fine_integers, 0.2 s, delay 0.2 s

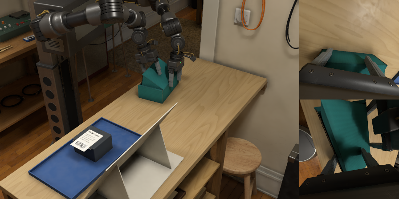R 525 -32 959, 32 -1 -95, 95 -4 32, 72. L 633 11 912, 3 -19 -98, -4 -98 19, 100. Base. Camera 1173 -1489 1879, -34 75 -56, 91 41 -1
52502,-3175,95879,20769,20005,3301,7179,63306,1101,91243,29460,-555,514,9990,0,0,0

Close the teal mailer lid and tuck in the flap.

52395,-3211,95470,20753,19973,3323,7159,63302,1099,91225,29461,-598,504,9993,-27,0,4
